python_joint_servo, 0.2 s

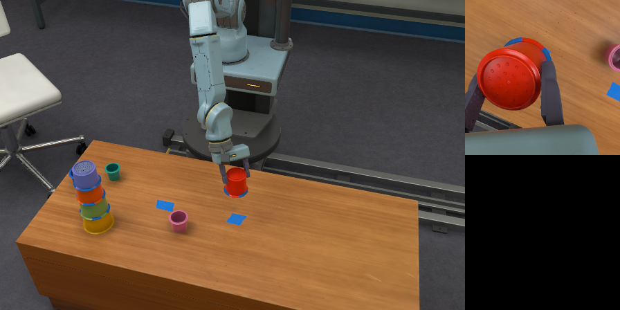R joints -3 55 13 99 31 4 118, 652 162 583, 36 27 -89, 61 -80 0, 60. Torso joints 307. Base. Camera 1643 444 1582, -73 -19 -66, -26 97 0
arm.servo_j([-0.052, 0.960, 0.227, 1.724, 0.549, 0.070, 2.057])
arm.gripper.move(0.060)
torso.move(0.307)
base.move(0.000, 0.000, 0.000)

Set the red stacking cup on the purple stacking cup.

arm.servo_j([0.046, 0.934, 0.238, 1.720, 0.473, 0.126, 2.051])
arm.gripper.move(0.057)
